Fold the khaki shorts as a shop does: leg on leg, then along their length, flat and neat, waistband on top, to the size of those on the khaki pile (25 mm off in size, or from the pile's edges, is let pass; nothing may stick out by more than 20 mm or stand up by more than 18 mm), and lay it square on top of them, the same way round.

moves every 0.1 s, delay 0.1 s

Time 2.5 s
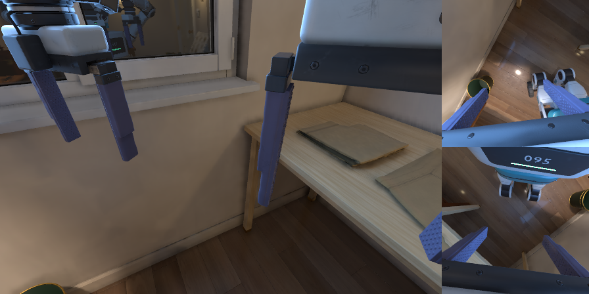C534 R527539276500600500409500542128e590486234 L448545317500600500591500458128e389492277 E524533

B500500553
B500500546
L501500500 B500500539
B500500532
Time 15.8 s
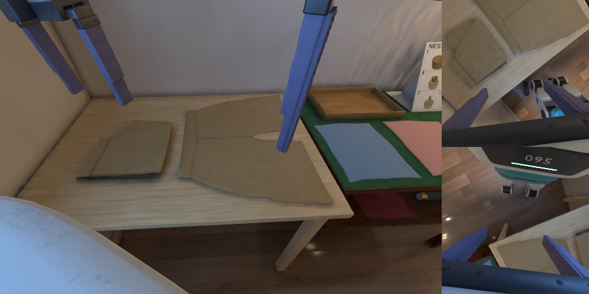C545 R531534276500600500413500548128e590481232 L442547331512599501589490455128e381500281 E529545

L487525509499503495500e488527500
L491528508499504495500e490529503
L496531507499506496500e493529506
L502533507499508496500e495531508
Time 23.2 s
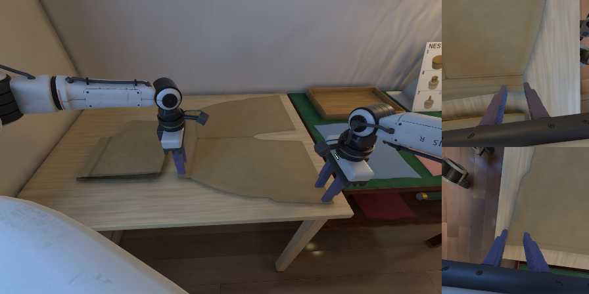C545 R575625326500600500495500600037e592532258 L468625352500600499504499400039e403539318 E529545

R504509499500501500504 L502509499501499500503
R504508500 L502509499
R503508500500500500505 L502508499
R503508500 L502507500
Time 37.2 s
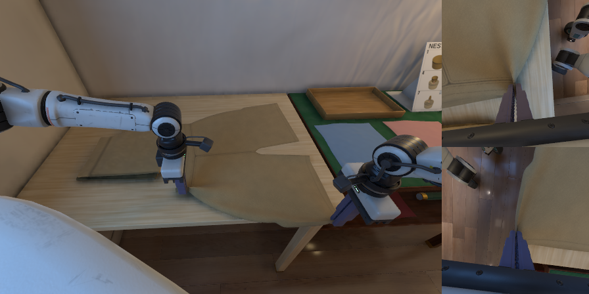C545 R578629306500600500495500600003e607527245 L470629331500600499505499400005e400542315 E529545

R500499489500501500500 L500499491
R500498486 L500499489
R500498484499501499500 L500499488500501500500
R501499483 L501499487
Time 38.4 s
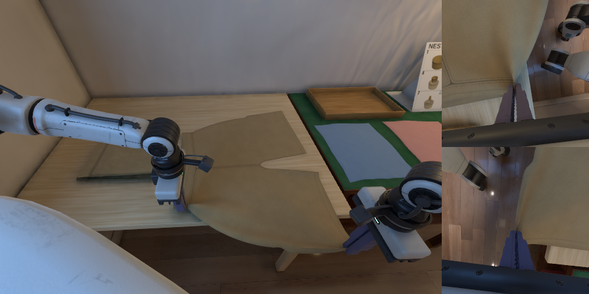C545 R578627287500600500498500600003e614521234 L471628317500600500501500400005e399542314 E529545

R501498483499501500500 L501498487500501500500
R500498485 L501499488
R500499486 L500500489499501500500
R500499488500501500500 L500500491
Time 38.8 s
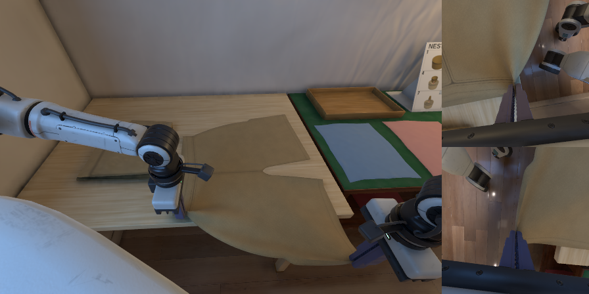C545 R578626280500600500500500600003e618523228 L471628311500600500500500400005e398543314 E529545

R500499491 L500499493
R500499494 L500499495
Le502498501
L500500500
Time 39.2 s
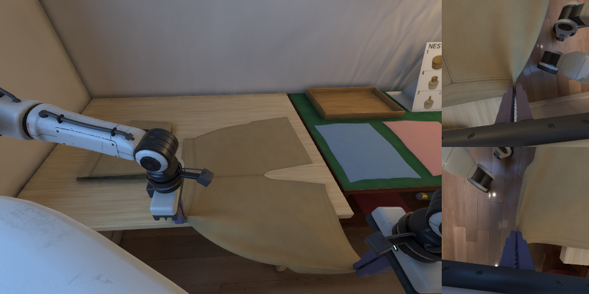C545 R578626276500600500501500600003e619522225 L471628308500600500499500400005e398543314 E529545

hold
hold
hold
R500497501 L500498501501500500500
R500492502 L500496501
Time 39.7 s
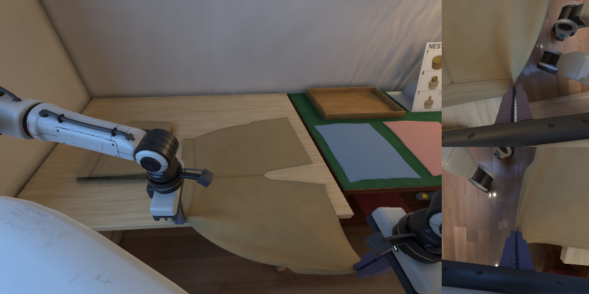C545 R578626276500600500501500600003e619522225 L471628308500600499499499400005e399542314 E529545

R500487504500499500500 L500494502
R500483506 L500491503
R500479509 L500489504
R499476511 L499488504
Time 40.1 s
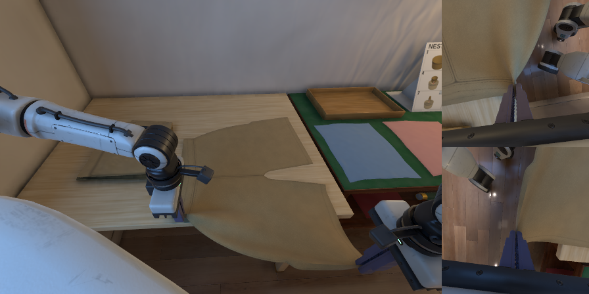C545 R578621278500600500500500600003e619520224 L472625309500600500499500400005e398542314 E529545

R499474514 L499487506500499500500
R499473516500499500500 L499486508
R499473518 L499487509
R499474520e491487509 L500487510
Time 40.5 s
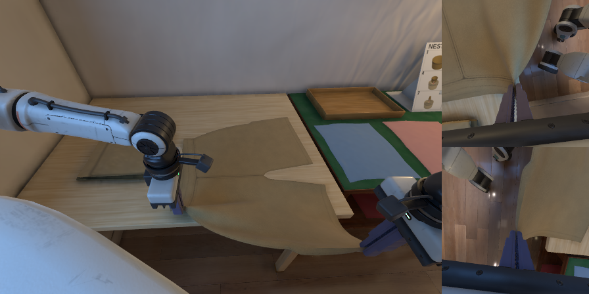C545 R578610283500600500499500600003e617516225 L471619311500600500500500400005e397540314 E529545

R499475521 L499488511
R499476522 L499488511500499500500
R500477522500499499500 L500488511
R499478522 L500489511
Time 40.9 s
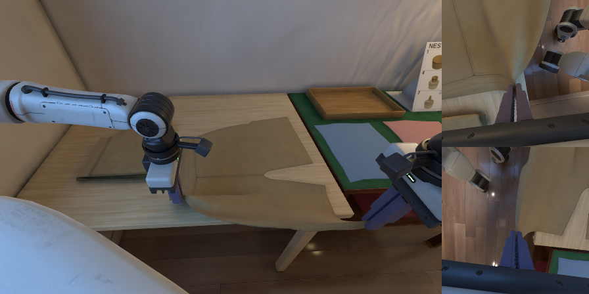C545 R577598293500600500499500600003e613511230 L471613316500600500501500400005e396538313 E529545

R499479523 L500489511
R499479523 L499489511
R499479522501499500500 L499490511501499500500
R499480522 L499490511e500494501
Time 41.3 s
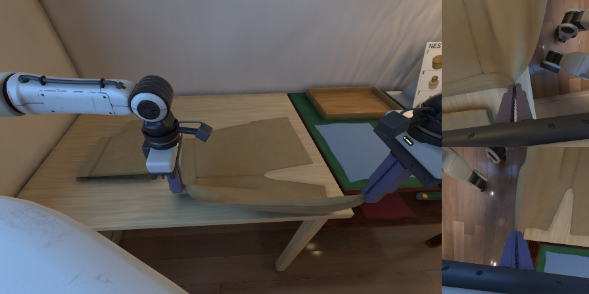C545 R577588303501600499498501600003e608508236 L471609321500600500501500400005e396536313 E529545

R499480523 L500490511e502494502
R499480523 L500490512e502496502
R499481523500499500500 L499490512
R499481523 L499490511500499500500
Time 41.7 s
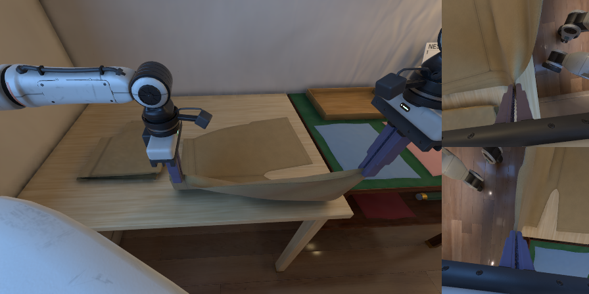C545 R577580313500600500497500600003e602507242 L471605326500600501502501400005e397535313 E529545

R499483522 L499491510
R499484521 L499492510
R500487518 L500493509
R500490516 L500495508
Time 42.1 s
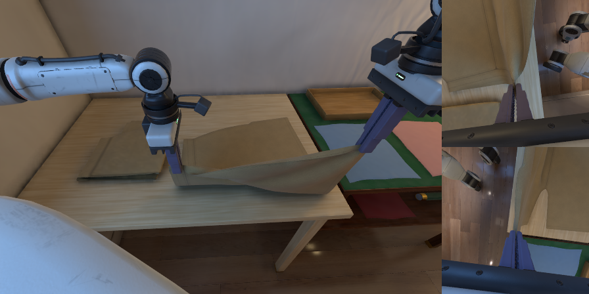C545 R576572322500600500496500600003e594506250 L471601330500600501503501400005e397534314 E529545

R500493512 L500497506
R500495508 L499498505
R500497504
hold
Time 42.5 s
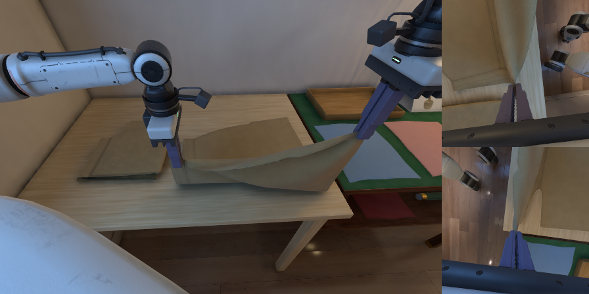C545 R576569328500600500496500600003e589507254 L471599333500600501503501400005e398533314 E529545

R500500500
hold
hold
hold
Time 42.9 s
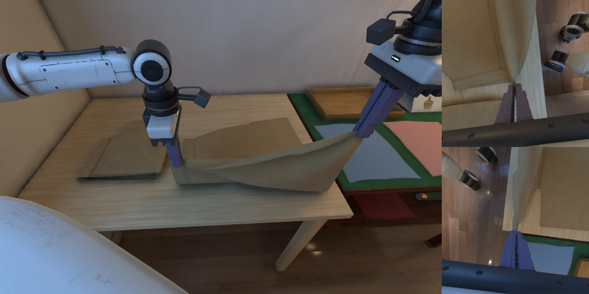C545 R576569328500600500496500600003e589507254 L471599334500600501503501400005e398533314 E529545

L501500500
R501500499 B500500501
R502500499 L501499500 B500500503
R502499499 L502499500 B500500505
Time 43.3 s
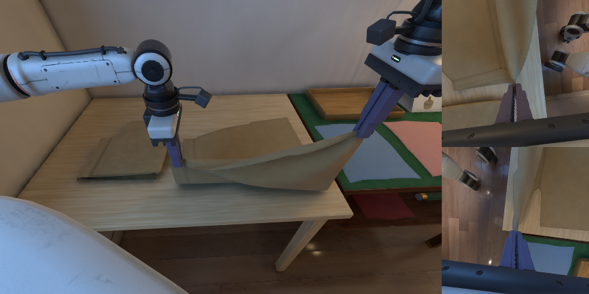C545 R576569328500600500496500600003e589507254 L471599334500600501503501400005e398533314 E529545

R502499498 L503500501 B500500507
R504500497500501500500 L504500501500501500500 B500500509
R506500496 L505500501 B500500510
R507500495500502500500 L506500501500502500500 B500500511
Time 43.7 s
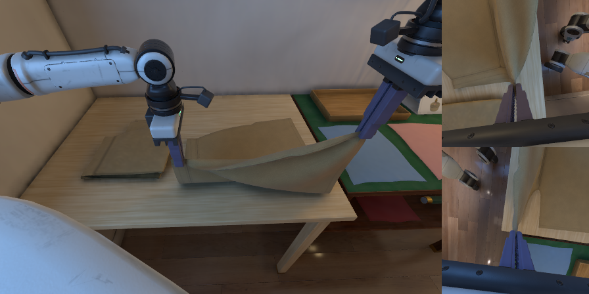C545 R577569327500600500497500600003e590507253 L472599334500600501502501400005e399533315 E529545

R508500494500502500500 L508500501 B500500513
R509499493500502500500 L510500501500502500500 B500500515
R509499492500503500500 L511500501500503500500 B500500516
R511500491499503500500 L512499501500503500500 B500500517
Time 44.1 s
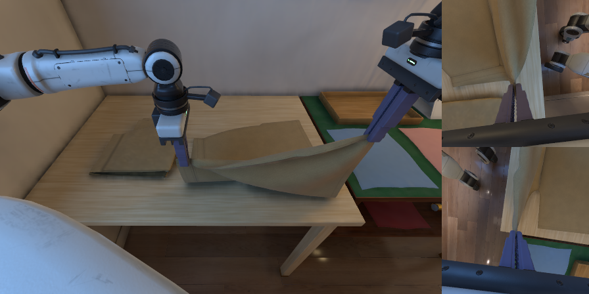C545 R581569324500600500500500600003e593506250 L476599334500600501500501400005e402533317 E529545

R512500490499503500500 L513499502500503500500 B500500519
R513500489500503500500 L514500502500503500500 B500500520
R514500488500504500500 L515500501500503500500e514496507 B500500520
R515500487500504500500e510496486 L516500501501504500500 B500500521
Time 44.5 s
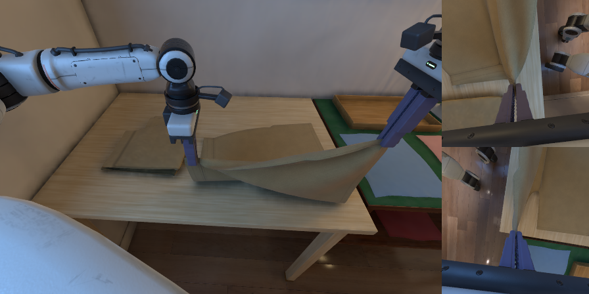C545 R586569320500600500504500600003e598506246 L481599335500600500495500400005e408533320 E529545

R515499486500504500500 L517499501501504500500 B500500522
R515499485500504500500 L518500500500504500500 B500500523
R515500485499504500500 L518500500500504500500 B500500523
R516500484499504500500 L519500500500504500500 B500500524
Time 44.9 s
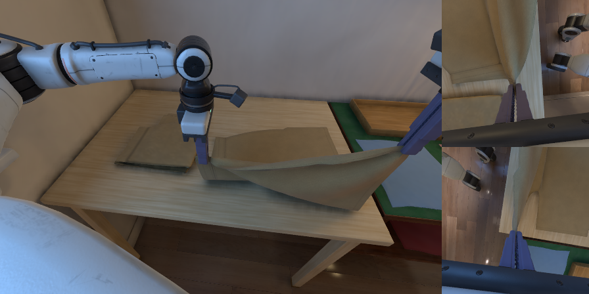C545 R593568314500600500511500599003e603504239 L489598335500600501489501401005e415532324 E529545

R516499483500505500500 L519500500500505500500 B500500524
R516499482500505500500 L520500499500505500500 B500500524
R515500482500505500500 L520499499500504499500 B500500524
R515500482500505500500 L520499498500504499500 B500500524
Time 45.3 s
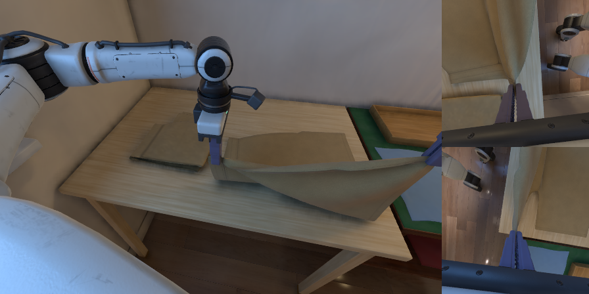C545 R600568307500600500518500598003e609503232 L498598335500600500482500402005e423532326 E529545

R515500482500504500500 L520500498500505500500 B500500523
R515500481499504500500 L520500498501505500500e521497504 B500500523
R515500481499505500500 L520500498501505500500e520496503 B500500522
R513499482500505500500 L519500497500504500500 B500500522
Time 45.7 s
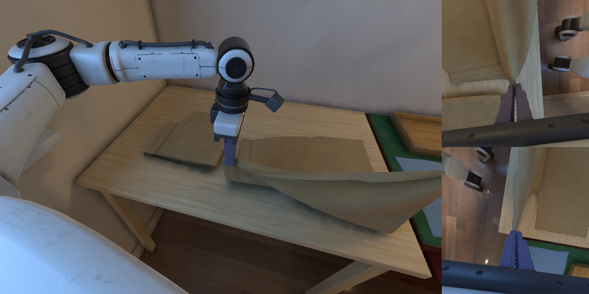C545 R606569298500600500525500597003e614504224 L507599334500600500475500403005e432532328 E529545

R512500482500504500500 L518500497500504500500 B500500521
R512499482500504500500 L518499497500504500500 B500500520
R512500482499504500500 L518500496500504500500 B500500519
R511500482499504500500e504499484 L517500496500504499500 B500500518
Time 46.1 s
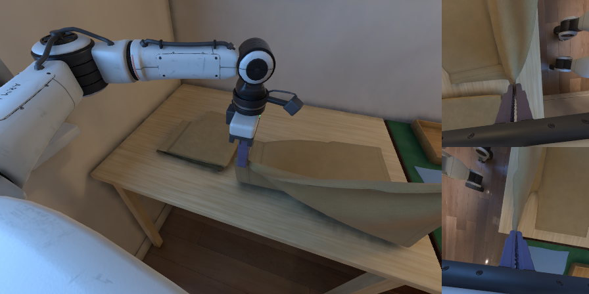C545 R612568290500600500531500595003e617505215 L515599333500600500468500405005e440531329 E529545

R510500484500504500500 L515500497501504499500 B500500517
R509499485500504500500 L514499496500504500500 B500500516
R508500485499503500500 L514499496500503500500 B500500515
R508500486499503500500 L513500497500503500500 B500500513
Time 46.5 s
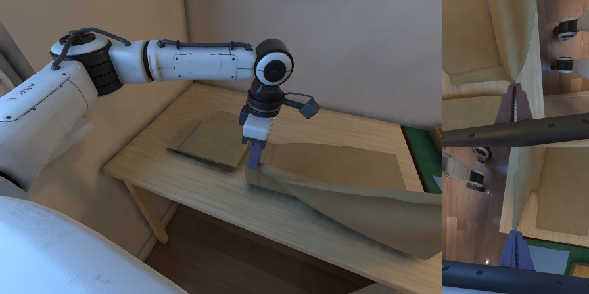C545 R616568283500600500537500593003e619505208 L522598331500600500462500407005e447531329 E529545

R507499487500503500500 L512500497500503500500 B500500511
R506499488500503500500 L511500496500502500500 B500500509
R505500489500502500500 L509500497501502500500 B500500508
R504500491500502500500 L507500498500502500500 B500500506
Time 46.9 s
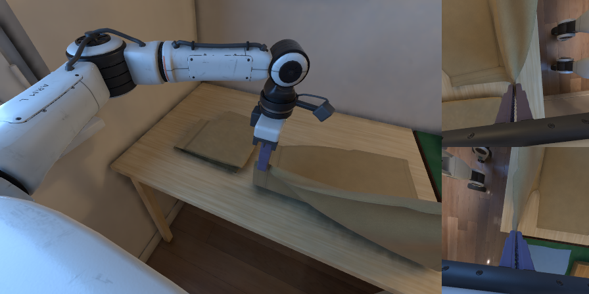C545 R619568277500600500541500591003e621506203 L528598329500600500459500409005e452532329 E529545

R504500493 L506500498500502500500 B500500505
R504500495500501500500 L505500498
R502500496500501500500 L504500499
R501500496 L503500499500501500500
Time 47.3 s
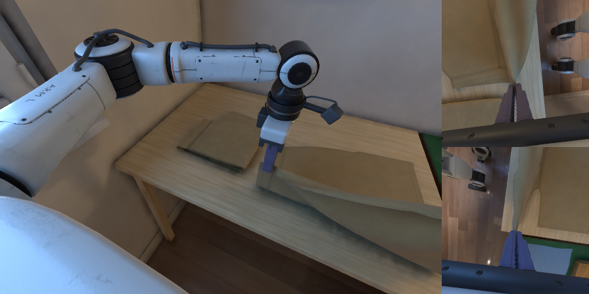C545 R621568274500600500543500590003e621507199 L530598328500600501456501410005e455532328 E529545

R501500497 L502500499e502495499
Re499497499 Le500496501
hold
R500499500 L500500500
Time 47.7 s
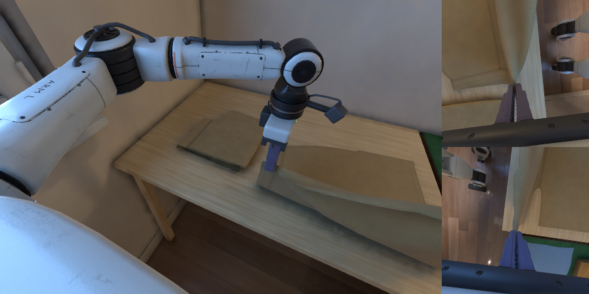C545 R621567273500600500544500590003e621507198 L531598328500600500455500411005e456530328 E529545

hold
L501499500
R500499499500501500500
hold
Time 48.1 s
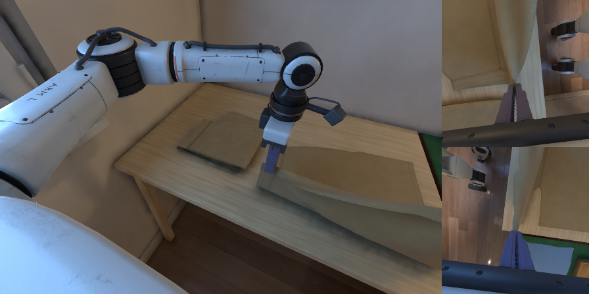C545 R621568273500600500544500590003e621507198 L531599328500600500455500410005e456531328 E529545

R500500500500500500500 L500500500
hold
E488503
E462510
E429520
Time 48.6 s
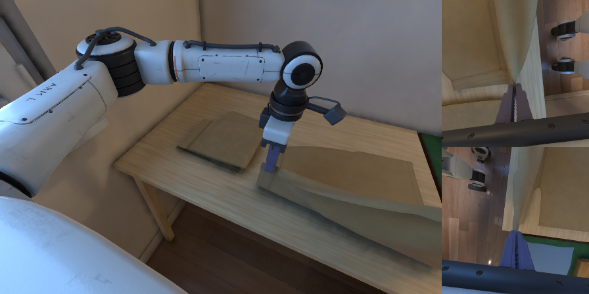C545 R621568274500600500543500590003e622507199 L531598328500600500456501410005e455531328 E528545

E403527
E394530
E405527
E435519
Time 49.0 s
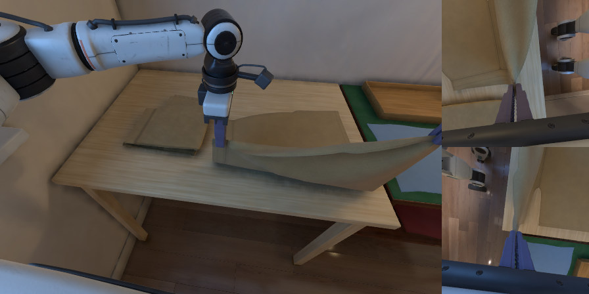C551 R597566315500600500509500600003e624505246 L493596334500600500491500400005e423529307 E507551

hold
hold
hold
hold
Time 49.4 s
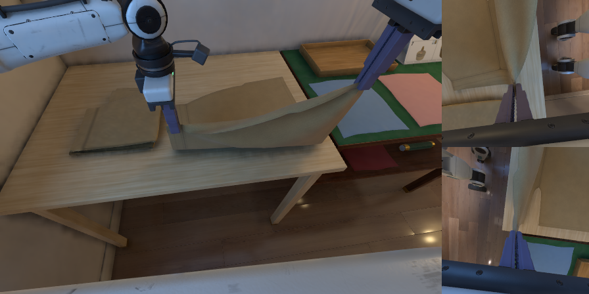C555 R575564336500600500487500599003e617503274 L469595332500600500513500401005e407527290 E495554

hold
hold
R499497505 L500498502
R498494510 L499497505
R498492517 L498496509499499500500
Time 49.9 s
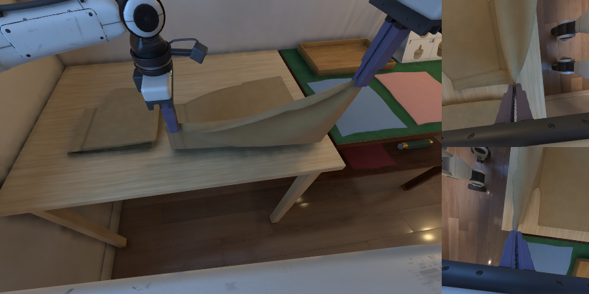C555 R574563338500600500486500599003e616503275 L469594332500600500513500401005e407527289 E494554

R497491522 L498495512
R496491525 L498495514
R497492527 L498496514
R497494528 L498497515
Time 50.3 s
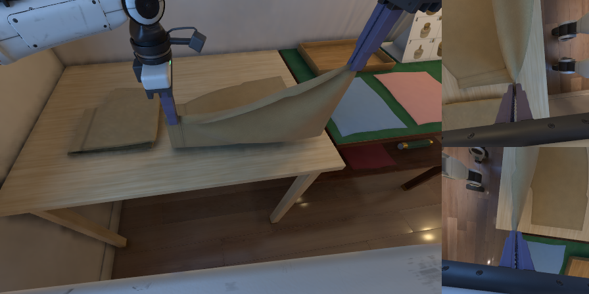C555 R573560348500600499486501599003e609501281 L468592337500600499514499401005e410527290 E494554

R496497528 L498498515
R496499527 L498500514
R497500526 L497501514499500500500
R498501521 L498501511
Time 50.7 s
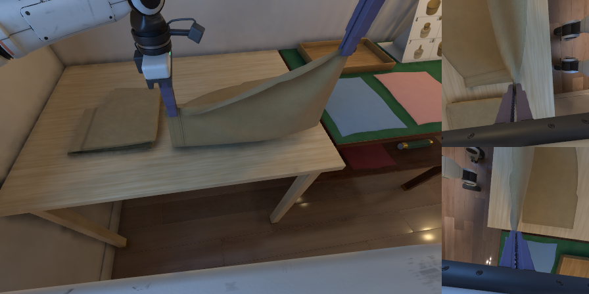C555 R571559360500600499486501599003e599501290 L467592344500600499514499401005e413527292 E494554

R499502514500500500500 L499501507499500500500
R499501507 L500501503
hold
L499500500
